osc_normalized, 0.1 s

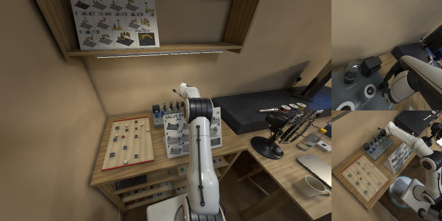R 772 -304 915, 0 0 -100, 40 -92 0, 9, tips 18 44 177, 24 86 178, 9 63 99, -14 59 88, -30 58 79. Base. Camera 26 132 1545, 77 -21 -61, -27 -96 0

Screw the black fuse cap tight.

[0.000, 0.000, 0.000, 0.000, 0.000, 0.000, 0.87, -0.010, -0.050, 0.009, -0.004, 0.046, 0.009, 0.000, 0.000, 0.000, 0.000, 0.000, 0.000, 0.000, 0.000, 0.000, 0.000, 0.000, 0.000]
